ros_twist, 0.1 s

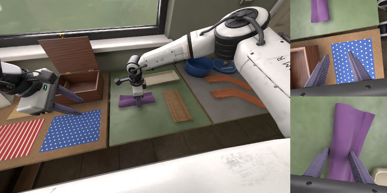R 492 -32 14, 4 0 -100, 100 0 4, 56. L 410 229 152, 21 -17 -96, -98 -3 -21, 50. Base. Head -10 52. Camera 144 -13 501, 61 -11 -79, -17 -98 0

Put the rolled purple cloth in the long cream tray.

right_twist: {linear: {x: 0.000, y: 0.000, z: 0.000}, angular: {x: 0.00, y: 0.00, z: 0.00}}
right_gripper: {position: 0.053}
left_twist: {linear: {x: 0.000, y: 0.000, z: 0.000}, angular: {x: 0.00, y: 0.00, z: 0.00}}
left_gripper: {position: 0.050}
cmd_vel: {linear: {x: 0.000, y: 0.000}, angular: {z: 0.00}}
head: {pan: 0.00, tilt: 0.00}
